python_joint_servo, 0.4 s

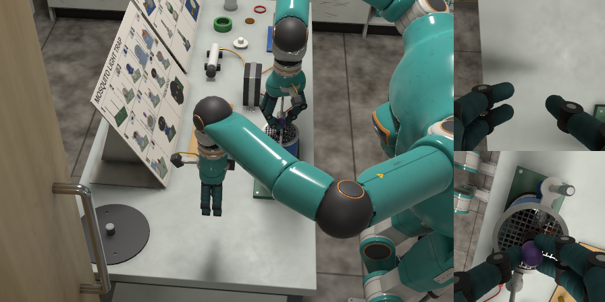R joints 139 42 -91 106 116 -77 66, 400 24 179, 0 0 -100, 93 37 0, 9, tips 0 -14 145, 12 12 146, -12 12 146. L joints 112 74 -77 95 -78 91 -44, 535 260 153, 0 0 -100, -1 -100 0, 29, tips 0 24 146, 12 -22 147, -12 -22 146. Torso joints 405. Base. Camera 444 1130 1140, 5 -72 -69, -100 -8 1
right.servo_j([2.420, 0.732, -1.585, 1.847, 2.016, -1.349, 1.159])
right.gripper.move(0.009)
right.move_thumb(0.000, -0.014, 0.145)
right.move_index(0.012, 0.012, 0.146)
right.move_middle(-0.012, 0.012, 0.146)
left.servo_j([1.952, 1.299, -1.337, 1.660, -1.362, 1.589, -0.775])
left.gripper.move(0.029)
left.move_thumb(0.000, 0.024, 0.146)
left.move_index(0.012, -0.022, 0.147)
left.move_middle(-0.012, -0.022, 0.146)
torso.move(0.405)
base.move(0.000, 0.000, 0.000)

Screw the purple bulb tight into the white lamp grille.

right.servo_j([2.475, 0.727, -1.652, 1.844, 2.058, -1.300, 1.605])
right.gripper.move(0.000)
right.move_thumb(0.000, 0.001, 0.138)
right.move_index(0.012, -0.001, 0.141)
right.move_middle(-0.012, 0.002, 0.141)
left.move_middle(-0.012, -0.023, 0.146)
